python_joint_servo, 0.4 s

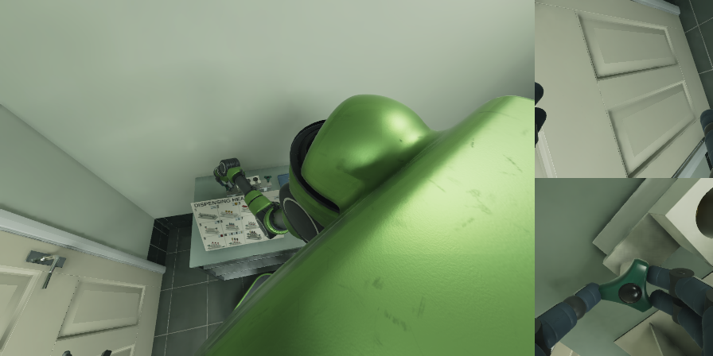R joints 17 15 74 22 -54 145, 606 -349 119, 0 0 -100, -98 -18 0, 37, tips 0 -27 145, 12 26 146, -12 29 146. L joints 36 -13 114 2 -96 -21, 428 421 184, 68 18 -71, -68 -18 -71, 126, tips 0 75 145, 12 -74 147, -12 -74 147. Torso joints 819. Base. Head -52 55. Camera 80 -58 994, 35 -45 -82, -79 -61 0
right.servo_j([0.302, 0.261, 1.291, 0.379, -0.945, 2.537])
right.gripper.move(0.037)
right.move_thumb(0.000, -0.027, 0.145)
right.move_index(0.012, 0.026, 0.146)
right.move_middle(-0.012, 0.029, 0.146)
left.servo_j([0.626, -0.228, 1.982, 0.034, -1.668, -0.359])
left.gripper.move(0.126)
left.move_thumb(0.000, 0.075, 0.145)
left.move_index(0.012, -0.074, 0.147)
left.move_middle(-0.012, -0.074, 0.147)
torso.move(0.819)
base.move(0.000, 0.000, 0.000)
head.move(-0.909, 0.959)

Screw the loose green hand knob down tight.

right.servo_j([0.269, 0.240, 1.326, 0.177, -0.882, 2.868])
right.gripper.move(0.022)
right.move_thumb(0.000, -0.012, 0.140)
right.move_index(0.012, 0.015, 0.143)
right.move_middle(-0.012, 0.020, 0.144)
left.servo_j([0.628, -0.229, 1.982, 0.035, -1.667, -0.361])
head.move(-0.907, 0.959)
